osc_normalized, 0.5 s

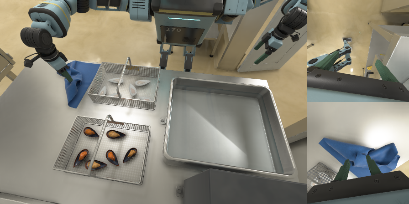R 573 -535 972, -1 0 -100, -53 -85 0, 49. L 265 419 955, -4 -21 -98, 98 -19 0, 110. Camera 987 -37 1514, -52 -9 -85, -15 99 -1

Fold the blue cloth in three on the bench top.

[-0.069, 0.067, -0.024, 0.001, -0.006, 0.529, 0.27, 0.000, 0.000, 0.000, 0.000, 0.000, 0.000, -1.00]
